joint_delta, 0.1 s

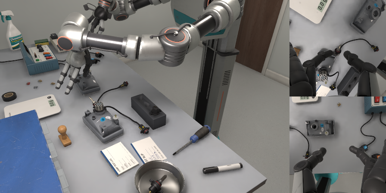R joints 60 31 -42 108 -128 107 -51, 576 -145 234, 41 10 -91, 23 -97 0, 56, tips 0 -38 145, 23 102 129, 0 36 147, -23 102 129. L joints 75 32 -65 59 -96 89 -115, 691 210 177, 4 -27 -96, -76 -63 15, 25, tips 0 24 144, 23 -102 130, 0 -19 146, -23 -101 131. Torso joints 706. Camera 708 1092 630, -26 -80 -55, -95 32 0

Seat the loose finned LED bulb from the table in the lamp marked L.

R500500500500500500500501t500500501i500500500m500501499r500500500 L509471494413525545385489t500494498i500501500m500508497r500500500
